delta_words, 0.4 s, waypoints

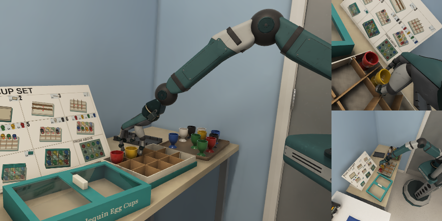R -104 295 890, 0 100 0, -93 0 37, 36, tips 15 12 124, 15 81 125, 6 44 70. Base. Camera 354, 1 16 99, 100 -6 0

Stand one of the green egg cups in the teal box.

R up 13 away 1 open 1t500500500i500500500m500500504 B500500500
